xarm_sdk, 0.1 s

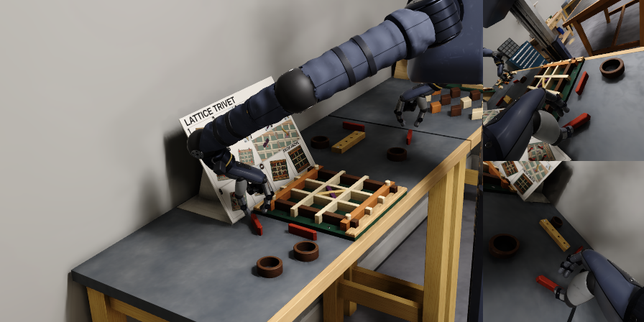R 151 -384 63, 7 1 -100, 100 -1 7, 24, tips 15 27 124, 24 67 125, 6 66 126, -10 40 66, -21 40 59. L 475 275 57, -6 -3 -100, 86 50 -7, 25, tips 14 -27 125, 24 -67 126, 6 -67 126, -10 -40 66, -21 -39 59. Base. Camera -2 1783 866, 29 -87 -39, -95 -29 -6
right.set_servo_cartesian([151.0, -383.5, 63.2, 176.2, -0.4, 89.2])
right.set_gripper_position(217)
right.move_thumb(14.9, 27.2, 124.1)
right.move_index(23.5, 66.9, 125.5)
right.move_middle(6.2, 66.5, 125.6)
right.move_ring(-9.8, 40.1, 66.0)
right.move_little(-21.0, 39.5, 59.4)
left.set_servo_cartesian([475.5, 274.6, 56.8, -175.9, -0.1, 120.1])
left.set_gripper_position(225)
left.move_thumb(14.5, -26.5, 124.8)
left.move_index(24.1, -67.1, 125.6)
left.move_middle(6.1, -66.8, 125.7)
left.move_ring(-9.8, -40.3, 65.9)
left.move_little(-21.4, -39.4, 59.0)
base.move(0.0, 0.0, 0.0)

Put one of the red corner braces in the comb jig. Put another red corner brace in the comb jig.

right.set_servo_cartesian([151.1, -383.6, 54.0, 176.3, -0.2, 89.2])
right.move_thumb(15.0, 27.1, 124.0)
right.move_middle(6.2, 66.6, 125.5)
right.move_ring(-9.9, 40.7, 65.2)
right.move_little(-20.8, 39.6, 59.4)
left.set_servo_cartesian([475.6, 274.6, 52.7, -175.9, -0.1, 120.1])
left.move_thumb(14.6, -26.5, 124.8)
left.move_index(24.1, -66.4, 125.6)
left.move_middle(6.0, -66.6, 125.6)
left.move_ring(-9.9, -41.1, 66.1)
left.move_little(-21.3, -39.4, 58.4)
base.move(0.1, -0.1, 0.0)
